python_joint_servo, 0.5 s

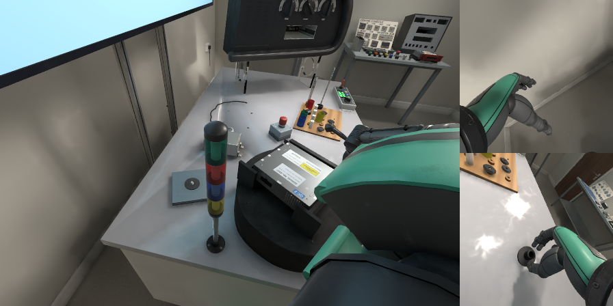R joints 81 102 -118 76 57 -46 99, 193 -783 804, -1 1 -100, -14 -99 0, 34, tips 15 22 124, 24 71 125, 6 71 126, -9 40 66, -21 39 60. L joints 16 46 -23 124 14 -96 68, 450 280 888, -1 0 -100, -82 -57 1, 96, tips 15 12 123, 21 -106 124, 4 -106 125, -13 -107 122, -28 -104 102. Torso joints 285. Base. Head -42 38. Camera 101 -58 1348, 53 -53 -66, -67 -74 6
right.servo_j([1.413, 1.788, -2.066, 1.319, 0.987, -0.799, 1.720])
right.gripper.move(0.034)
right.move_thumb(0.015, 0.022, 0.124)
right.move_index(0.024, 0.071, 0.125)
right.move_middle(0.006, 0.071, 0.126)
right.move_ring(-0.009, 0.040, 0.066)
right.move_little(-0.021, 0.039, 0.060)
left.servo_j([0.276, 0.801, -0.395, 2.159, 0.243, -1.677, 1.184])
left.gripper.move(0.096)
left.move_thumb(0.015, 0.012, 0.123)
left.move_index(0.021, -0.106, 0.124)
left.move_middle(0.004, -0.106, 0.125)
left.move_ring(-0.013, -0.107, 0.122)
left.move_little(-0.028, -0.104, 0.102)
torso.move(0.285)
base.move(0.000, 0.000, 0.000)
head.move(-0.732, 0.661)

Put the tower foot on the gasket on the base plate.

right.servo_j([1.389, 1.725, -2.122, 1.265, 0.998, -0.739, 1.779])
right.gripper.move(0.033)
right.move_thumb(0.015, 0.024, 0.124)
right.move_middle(0.006, 0.069, 0.125)
